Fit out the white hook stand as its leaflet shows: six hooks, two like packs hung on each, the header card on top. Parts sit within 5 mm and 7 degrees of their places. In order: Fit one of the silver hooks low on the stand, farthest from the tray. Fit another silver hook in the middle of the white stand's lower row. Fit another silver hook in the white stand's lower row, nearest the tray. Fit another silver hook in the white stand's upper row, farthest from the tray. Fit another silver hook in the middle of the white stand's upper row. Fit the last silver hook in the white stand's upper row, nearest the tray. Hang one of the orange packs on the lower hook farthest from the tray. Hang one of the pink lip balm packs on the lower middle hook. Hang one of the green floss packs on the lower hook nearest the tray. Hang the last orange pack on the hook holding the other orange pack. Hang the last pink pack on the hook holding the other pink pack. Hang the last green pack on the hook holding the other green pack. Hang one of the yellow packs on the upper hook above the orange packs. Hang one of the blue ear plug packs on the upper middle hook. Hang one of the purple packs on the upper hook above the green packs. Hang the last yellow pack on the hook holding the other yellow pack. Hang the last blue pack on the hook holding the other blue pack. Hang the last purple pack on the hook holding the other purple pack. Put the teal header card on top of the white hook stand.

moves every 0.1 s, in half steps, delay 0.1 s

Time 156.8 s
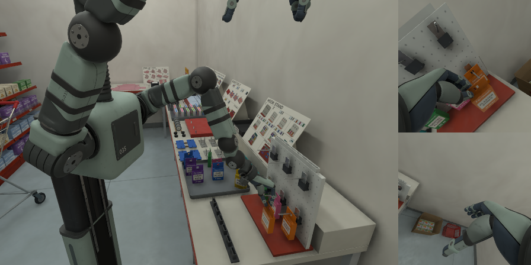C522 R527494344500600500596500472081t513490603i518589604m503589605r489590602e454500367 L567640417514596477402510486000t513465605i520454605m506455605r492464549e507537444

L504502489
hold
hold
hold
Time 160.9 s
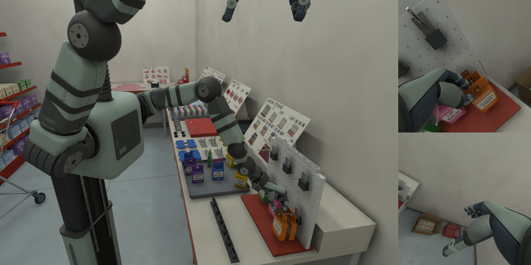C522 R527494344500600500596500472081t513490603i518589604m503589605r489590602e454500367 L576643416514595472402511487010t512472605i520449605m506449606r492466553e511541447

L497466501
L490460501
L463462500
L434470503500502500500
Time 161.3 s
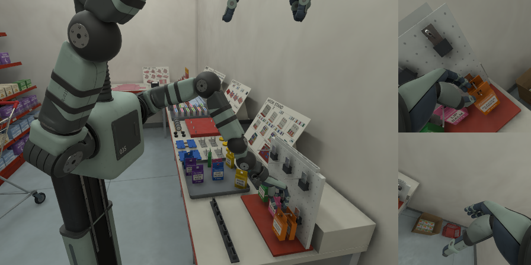C522 R527494344500600500596500472081t513490603i518589604m503589605r489590602e454500367 L574636416515595472402511486018t512476605i520446605m505445606r492466555e508534448

L415480523500506500500
L411490550500510500500
L430498577500520500500
L453504598502530501500
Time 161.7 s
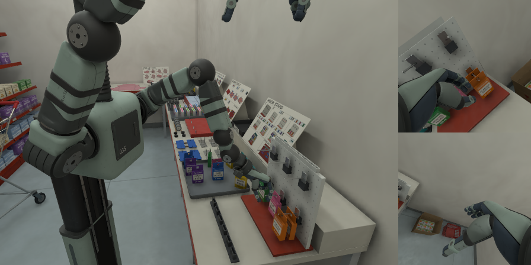C522 R527493343500600500596500472081t513490603i518589604m503589605r489590602e454500367 L557632423513595472401511493018t512476605i520446605m505445606r492466555e505525453

L470506608502536501500
L477506609500538500500
L476504611499538497500
L474504610499538497500
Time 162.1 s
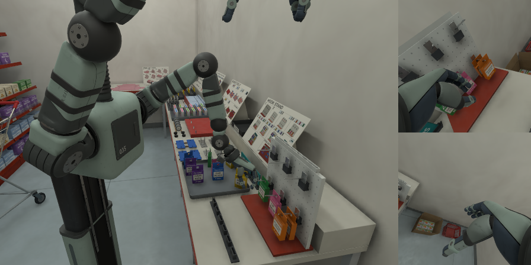C522 R527494344500600500596500472081t513490603i518589604m503589605r489590602e455500367 L551634445506595471402511518018t512476605i520446605m505445606r492466555e510525478

L475502608501538498500
L476502606501538498500
L478504607502538497500e491526580
L478504607502538497500e490528570
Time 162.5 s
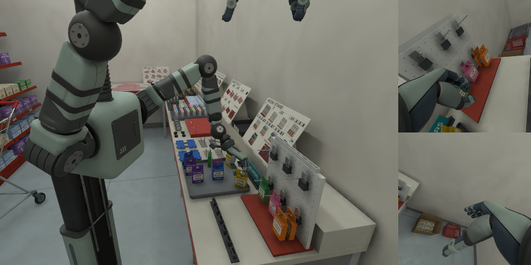C522 R527493344500600500596500472081t513490603i518589604m503589605r489590602e455500367 L545635469499596471411512544018t512476605i520446605m505445606r492466555e509529500

L476504606501536498500e487528566
L476504606501534498500e486534564
L476504606501534498500
L476502606501536498500
